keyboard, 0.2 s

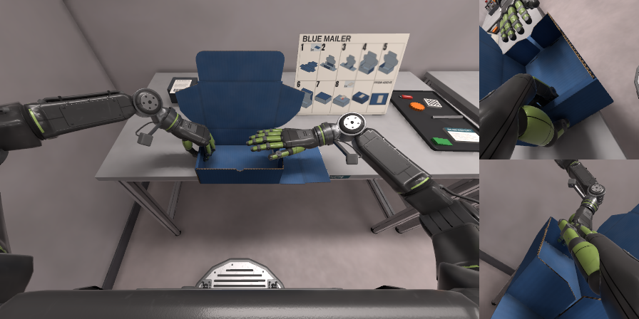R 109 436 336, -50 86 -4, -86 -50 -2, 30, tips 56 104 74, 27 144 97, 5 153 101, -17 144 98, -40 123 85. L -125 451 363, 2 100 0, -100 2 0, 3, tips 16 -39 123, 23 -57 125, 4 -58 124, -12 -59 120, -26 -59 109. Base. Head 0 52. Camera 1315, 0 79 61, 100 0 0

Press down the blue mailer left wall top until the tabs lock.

R> a23 r5 s14 k1 e5 l3 x1 L> x3
